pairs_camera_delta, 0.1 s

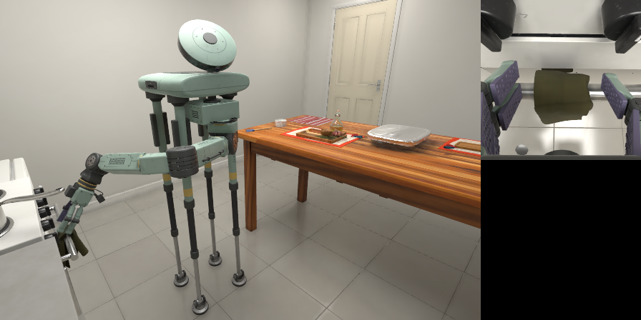R -639 230 933, -47 88 -12, -66 -25 71, 85. Camera 1339, -3 -94 -35

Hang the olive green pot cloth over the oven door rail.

position x=+11 y=-25 z=+1 grip=+35
